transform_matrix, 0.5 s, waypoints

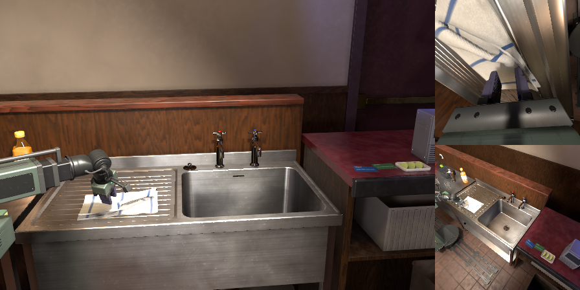R 371 -381 359, 40 -3 -92, -87 32 -38, 28. Base. Camera -963 -677 966, 95 -8 -30, -9 -100 -1
matrix: -0.305 -0.866 0.397 0.371 -0.947 0.321 -0.027 -0.381 -0.104 -0.384 -0.917 0.359; gripper: 0.028
base: 0.000 0.000 0.000

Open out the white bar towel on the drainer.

matrix: -0.749 -0.538 0.386 0.400 -0.619 0.776 -0.121 -0.412 -0.234 -0.330 -0.914 0.359
